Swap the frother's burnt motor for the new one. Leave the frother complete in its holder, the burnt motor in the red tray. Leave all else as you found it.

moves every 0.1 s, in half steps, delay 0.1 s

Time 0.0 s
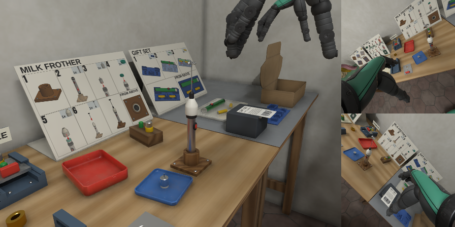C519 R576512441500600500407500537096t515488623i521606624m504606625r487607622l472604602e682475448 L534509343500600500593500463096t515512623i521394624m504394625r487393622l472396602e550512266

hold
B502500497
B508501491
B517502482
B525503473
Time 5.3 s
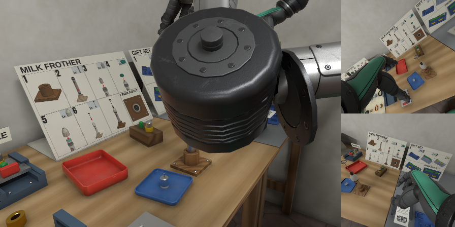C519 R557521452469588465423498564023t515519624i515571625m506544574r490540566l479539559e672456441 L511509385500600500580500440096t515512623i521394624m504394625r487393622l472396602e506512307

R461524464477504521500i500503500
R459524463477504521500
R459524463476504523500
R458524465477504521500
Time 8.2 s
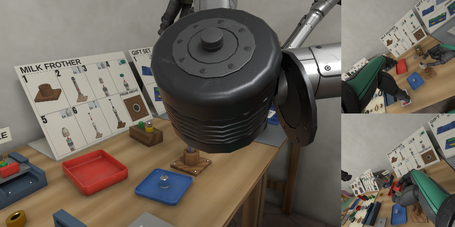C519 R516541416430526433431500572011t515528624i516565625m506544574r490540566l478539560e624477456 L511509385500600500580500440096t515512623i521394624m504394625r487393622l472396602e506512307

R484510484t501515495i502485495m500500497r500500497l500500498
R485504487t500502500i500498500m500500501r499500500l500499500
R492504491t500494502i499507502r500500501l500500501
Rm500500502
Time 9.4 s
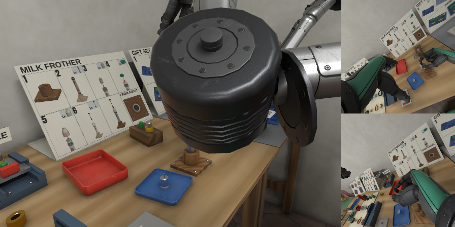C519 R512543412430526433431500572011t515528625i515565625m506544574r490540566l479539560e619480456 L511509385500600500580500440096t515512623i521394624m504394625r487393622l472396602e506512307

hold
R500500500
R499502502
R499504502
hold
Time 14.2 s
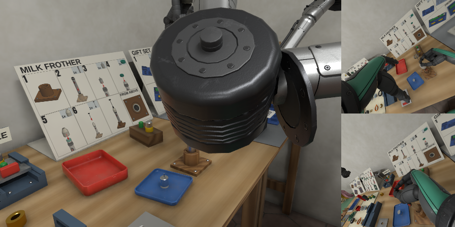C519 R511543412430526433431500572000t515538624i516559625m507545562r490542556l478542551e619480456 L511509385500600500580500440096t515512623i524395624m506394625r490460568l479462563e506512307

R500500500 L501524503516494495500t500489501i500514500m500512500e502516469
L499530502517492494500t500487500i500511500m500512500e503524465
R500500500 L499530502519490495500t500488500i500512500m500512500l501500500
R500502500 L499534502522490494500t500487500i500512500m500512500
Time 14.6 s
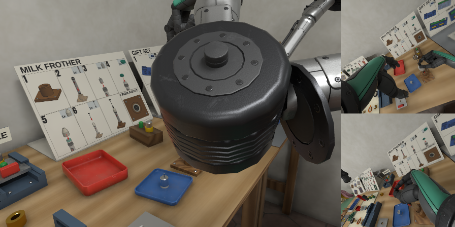C519 R511543412430526433431500572000t515538624i516559625m507545562r490542556l478542551e619481456 L511513386503600509583503444076t515500624i524411625m506407625r490460566l478461560e507515302

L498538503525490493500t500488500i500505500m500512500
L498542503525488493500t500495500i500504500m500505500
L500544504525488493500t500497500m500505500
L502542505525488491500m500501500
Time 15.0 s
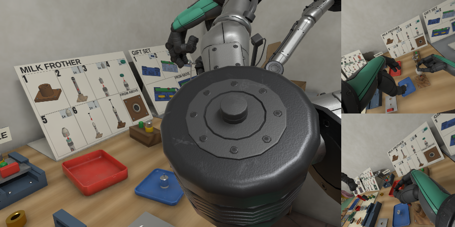C519 R511544412430526433431500572000t515538624i516559625m507545562r490542556l478542551e618481456 L511520387506597525587508451050t515486624i524421625m506421625r490460566l479461560e509522294

L500542504527488492500t500489499i499506500m500507499r500500498l500500498
L498544503527488492500t500499500i500501500m500501500r501500500l500499500
L501548503528486491500t500490499i500505499m500505499r500500499l500500499
L503548504528486491500t500504500i500497500m500498500r500500501l500500501
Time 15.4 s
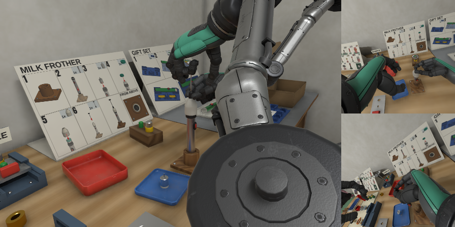C519 R511544412430526433431500572000t515538624i516559625m507545562r490542556l478542551e618481456 L510529389508590543591511460040t515480624i523426625m506425625r490460565l479461559e513530285

L502548505530486492500
L502548505530488492500
L502548505530486492500
Rt505525489r500501500 L502550505528486491500e533526466
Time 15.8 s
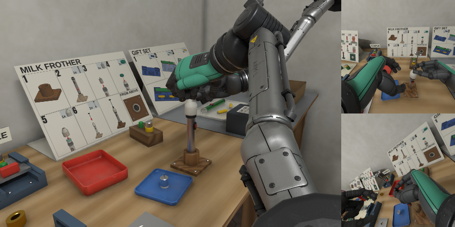C519 R511543412430526433431500572000t515538624i516559625m507545562r490542556l478542551e618481456 L511538391509579561595512471045t515483624i523423625m506423625r490460566l478461560e520536275

L502550505528486491500e536526470
L503550506527486492500e538532473
L503546506529486493500
L502546505527488492500
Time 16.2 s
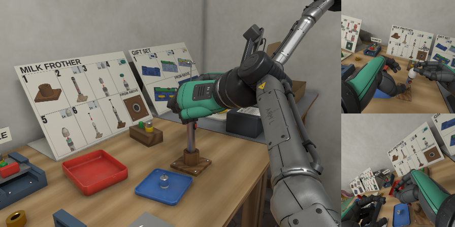C519 R511543412430526433431500572000t516538624i516559625m507545562r490543556l478542551e618481456 L511548393506565576598511483046t515484624i523423625m506423625r490460566l478461560e527542269

L500544504527488492500
L502544505525488491500
L502544505525488493500
L502542505525488493500
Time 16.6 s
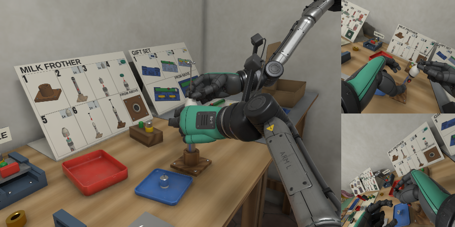C519 R511544412430526433431500572000t516538624i516559625m507545562r490543556l478542551e618481456 L511557394503549587599507493046t515484624i523423625m506423625r490460566l478461560e537550267

L500538504522488494500e553538504
L500536504522490494500e551534508
L500532504519492495500
L500532504519492495500
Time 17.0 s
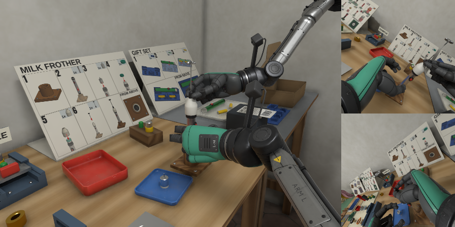C519 R511543412430526433431500572000t516538624i516559625m507545562r490543556l478542551e618481456 L511564396498535594600504501046t515484624i523423625m506423625r490460566l478461560e547558268

L500522504514492496500
L502512501
hold
hold
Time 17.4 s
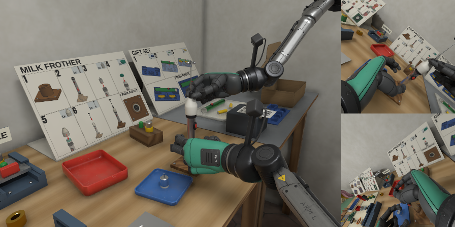C519 R511543412430526433431500572000t516538624i516559625m507545562r490543556l478542551e618481456 L511568397494526596600500506046t515484624i523423625m506423625r490460566l478461560e556563270

hold
R502500501 L500502509503500499500t500495500i500505500m500504500
L499504518
R502502501 L501508523504500500500t500495500i500505500m500504500
L500508525506500501500t500496500i500503500m501504500
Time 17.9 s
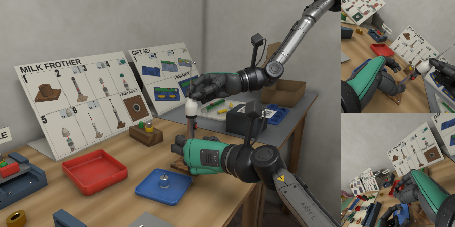C519 R511544412430526433431500572000t516538624i516559625m507545562r490543556l478542551e619481456 L510569398494525597600500506039t515481624i523426625m506426625r490460566l478461560e556564271

L501508526t500492499i500504499m500503499r500500499l501500499
L499506527504500500500t500500501i500501500m500501500r500500501l501500500
L499508527506500501500t500496500i500503500m500502500r500499500
L499510527506500501500t501487497i500508499m500507499r500499498l500500498e508512527
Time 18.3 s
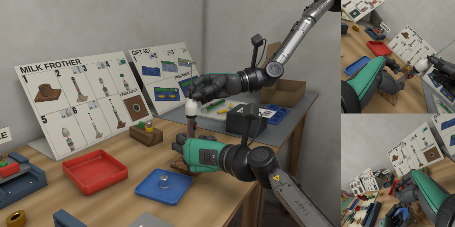C519 R511544412430526433431500572000t516538624i516559625m507545562r490543556l478542551e619481456 L510570404494521598600500506029t515474624i523430625m506430624r490460565l479461559e559567277

L500508525504500500500t500501500i501500500m500500501r499500500l500500501
L499504522503500499500m500498501r500501501l500500501
L499502513503500499500i500495501l500500501
hold
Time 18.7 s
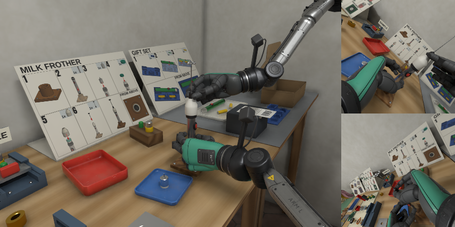C519 R511544412430526433431500572000t516538624i516559625m507545562r490543556l478542551e619481456 L510572409494518598600500506026t515473624i524432625m506431625r490460566l479461560e560569282

hold
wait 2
Lt500497500i500503500m500503500
L501500503t500495500i500506500m500505500
Lt500495500m500505500
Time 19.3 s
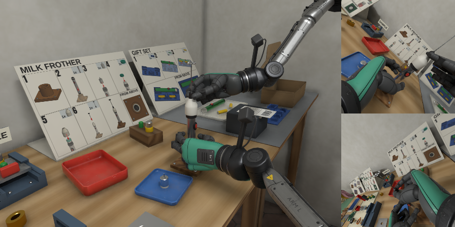C519 R511544412430526433431500572000t516538624i516559625m507545562r490543556l478542551e619481456 L510572409494517598600500506031t515476624i524430626m506430625r490460566l479461560e560569283

Lt500495500i500506500m500505500
Lt500496500i500506500m500505500
Lt500496500i500501500m500501500
Lt500493498i499505498m500504498r500499499
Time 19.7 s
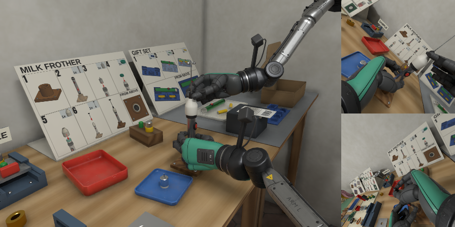C519 R511544412430526433431500572000t516538624i516559625m507545562r490543556l478542551e619481456 L510572410494517598600500506020t515471625i524436626m506436626r490460566l479461560e560569283

Lt502478492i498512495m499511495r500500498l500500498
Lt504465483i497520492m499518491r500500497l501500497
Lt505462481i497522491m499520490r500500497
Li497522491r500500497l501499497
Lr500500497
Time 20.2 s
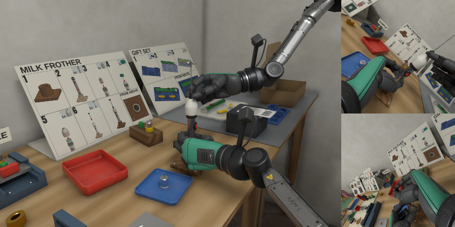C519 R511544412430526433431500572000t516538624i516559625m507545562r490543556l478542551e619481456 L510572410494517598600500506016t515468624i524437625m506437625r490460563l479461557e560569283

Lr500500497l500500498
Lr500500497l500500498
hold
Lr500499497l500499498
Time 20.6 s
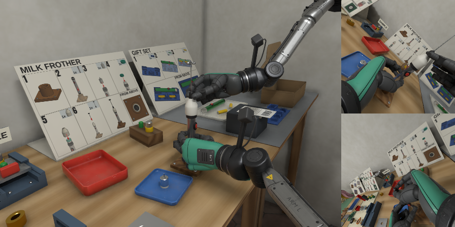C519 R511544412430526433431500572000t516538624i516559625m507545562r490543556l478542551e619481456 L510572410494517598600500506016t516468624i525437625m506437625r490460560l479460554e560569283

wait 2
Rt503525489i505473487 Lr499499499l500499499
L500496500
hold
Lt505463481r500499499l500499499
hold
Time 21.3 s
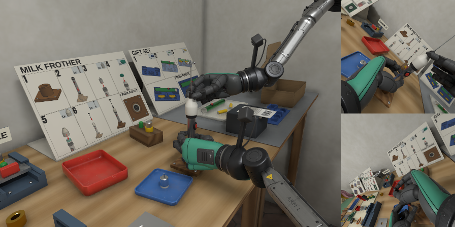C519 R511544412430526433431500572000t516538624i516559625m507545562r490543556l478542551e619481456 L510572410494517598600500506016t515468624i525437625m506437625r490458556l478458551e560569283

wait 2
R500498500
R500496500
R501494498
hold
R500494500
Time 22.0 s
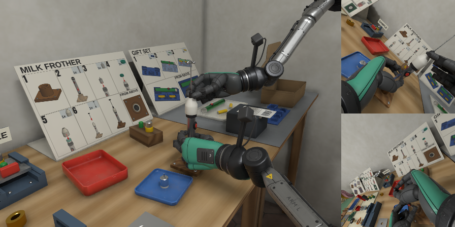C519 R511543412430526433431500572000t516538624i516559625m507545562r490543556l478542551e619481456 L510572410494517598600500506016t515468624i525437625m506437625r490458556l478458551e560569283

R498494499
R498494499
R500492500
R500492500
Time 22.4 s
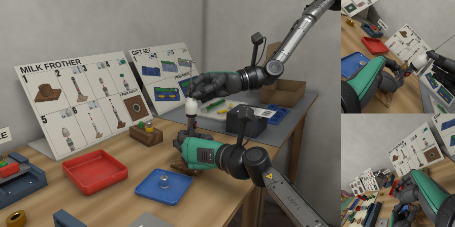C519 R511543412430526433431500572000t515538624i516559625m507545562r490543556l478542551e619480455 L510572410494517598600500506016t516468624i525437625m506437625r490458556l478458551e560569283

R500492500
R500492500
hold
R502492501
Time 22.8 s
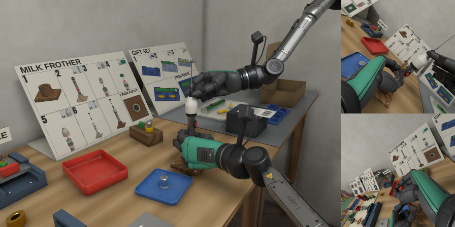C519 R511542412430526433431500572000t514538624i516559625m507545562r490543556l478542551e619480455 L510571410494517598600500506016t516468624i525437625m506437625r490458556l478458551e560569283

R500490500
hold
R500492500 L501506498
R500492500 Li495523491r500499500
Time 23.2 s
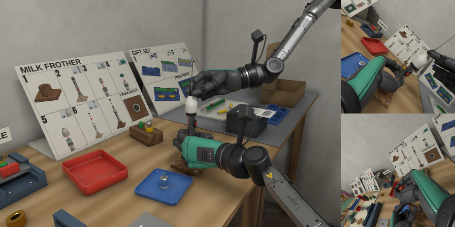C519 R511541412430526433431500572000t514538624i516559625m507545562r490543556l478542551e619479455 L510571410494517598600500506016t517468624i525437625m507437625r490458556l478458551e560569283

R500492500
hold
hold
hold
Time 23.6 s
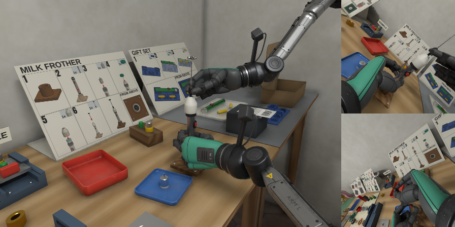C519 R511540412430525433431500573000t515538624i516559625m507545562r490543556l478542551e620479455 L510572410494517598600500506016t516468624i525438626m506437625r490457556l478458551e560569283

hold
hold
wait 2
R506494506504500497500
R511490513506498497500
